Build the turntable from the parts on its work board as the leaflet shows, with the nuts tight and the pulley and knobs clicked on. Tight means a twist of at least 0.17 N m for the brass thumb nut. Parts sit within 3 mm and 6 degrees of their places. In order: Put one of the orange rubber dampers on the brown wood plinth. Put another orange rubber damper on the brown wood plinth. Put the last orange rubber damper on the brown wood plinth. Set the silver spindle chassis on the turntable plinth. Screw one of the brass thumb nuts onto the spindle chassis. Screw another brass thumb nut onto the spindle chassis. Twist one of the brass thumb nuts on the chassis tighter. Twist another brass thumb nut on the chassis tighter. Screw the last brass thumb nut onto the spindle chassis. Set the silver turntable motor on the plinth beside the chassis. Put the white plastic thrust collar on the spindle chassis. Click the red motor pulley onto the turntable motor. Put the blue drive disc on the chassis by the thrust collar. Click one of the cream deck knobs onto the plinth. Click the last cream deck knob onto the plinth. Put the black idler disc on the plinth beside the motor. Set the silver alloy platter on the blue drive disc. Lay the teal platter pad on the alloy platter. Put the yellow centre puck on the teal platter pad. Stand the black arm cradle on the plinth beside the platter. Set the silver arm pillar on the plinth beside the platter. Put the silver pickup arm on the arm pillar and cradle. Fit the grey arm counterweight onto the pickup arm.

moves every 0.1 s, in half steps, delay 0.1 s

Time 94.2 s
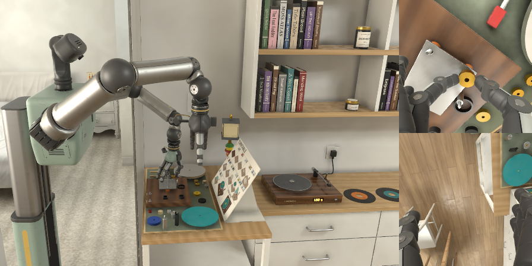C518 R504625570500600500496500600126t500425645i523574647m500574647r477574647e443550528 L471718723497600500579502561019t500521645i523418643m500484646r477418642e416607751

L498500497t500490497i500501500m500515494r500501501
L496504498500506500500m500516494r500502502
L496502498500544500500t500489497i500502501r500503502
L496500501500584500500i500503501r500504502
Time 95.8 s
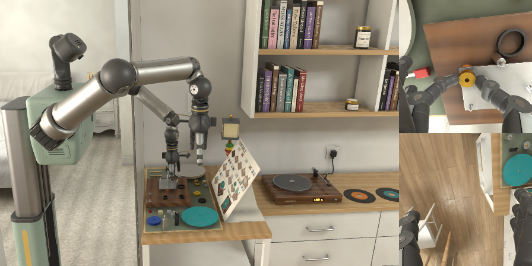C518 R504625570500600500496500600126t500425645i523574647m500574647r477574647e443550528 L470718724502600502492503400020t500522645i523422644m500484647r477422645e416604751

L500496497504400502500m500499500e520504489
L498496497501392502500t500503500m500497500
L498496497500394500500t500504500m500496500
L496498498500392500500m500497499
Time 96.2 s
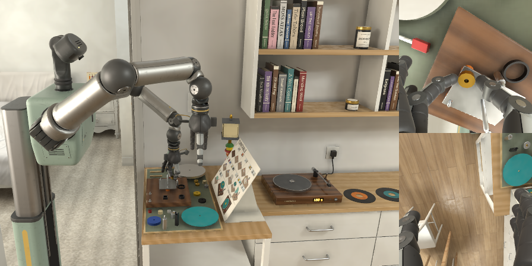C518 R504625570500600500497500600126t500425645i523574647m500574647r477574647e443550528 L471718724497600504560505420025t500524645i523421645m500481647r477422645e418605750

L497498500500392500500t500501500i500489494m500497500r500489494
L498498497500394500500t500498500i500484491r500486492e502508499
L498498497500394500500i500484490r500486492
L499498498500396500500i500484489m500502500r500483488
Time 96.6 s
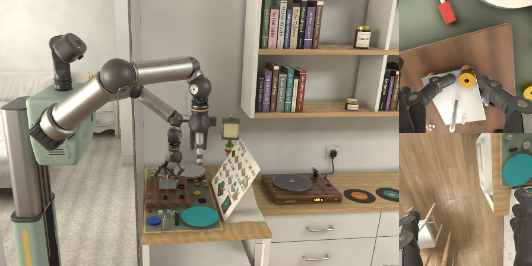C518 R504625570500600500496500600126t500425645i523574647m500574647r477574647e443550528 L470718723495600501599505488029t500525645i523410639m500478647r477412639e417607750

L499500498500392500500t500495500m500504500
L498500497500408500500t500496499i500494496m500505499r500493494
L496500498500484500500t500498500i500498498m500501500r500498498e507498497
L497498500500564500500t500498499m500502499
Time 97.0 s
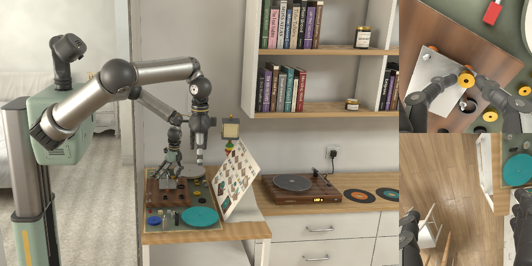C518 R504625570500600500496500600126t500425645i523574647m500574647r477574647e443550528 L470718723496600497585505553023t500522645i523397629m500481646r477399630e415610751

L499496498500600500500t500494498i500501501m500508497r500502501
L498496497500608500500t500490497i500503502m500514495r500506505
L499496498502606499500t500489497i500505504m500515495r500506505
L499496498502606499500i500507505m500513495r500506505e517488492
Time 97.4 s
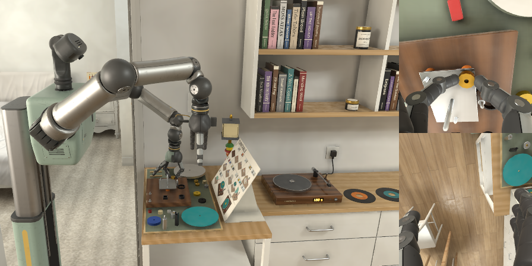C518 R504625570500600500496500600126t500425645i523574647m500574647r477574647e443550528 L470718724495600501598505483018t500520645i523402633m500484645r477402632e417608750

L499496498500606500500t500491497i500506505m500512496r500506505
L498496497500608500500t500493498i500507505m500509497r500507505
L499496498500608500500t500495498i500507504m500506498r500507504
L499496498500608500500t500496499i500503502m500504499r500504503
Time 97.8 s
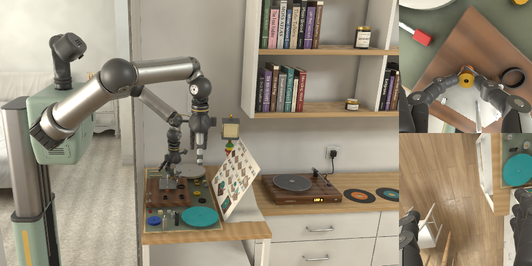C518 R504625570500600500496500600126t500425645i523574647m500574647r477574647e443550527 L471718724497600504557505418018t500520645i523409639m500484646r477409638e418605750

L499498498500606500500t500499500i500497498m500502500r500498499e506486498
L499498498502594499500t500500499i500495497m500501500r500495497
L498498497500520500500t500501500m500500499
L496498498500438500500m500500499
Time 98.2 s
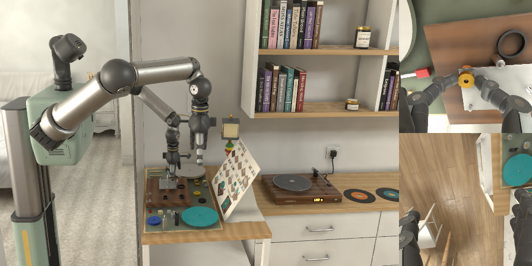C518 R504625570500600500497500600126t500425645i523574647m500574647r477574647e443550528 L471718723501600505492505400020t500521645i523408638m500483646r477408638e418603750

L497498500500400500500t500501500m500499499
L499498498500392500500t500503500m500498500
L499498498500392500500m500498500e505506496
L498498497500394500500
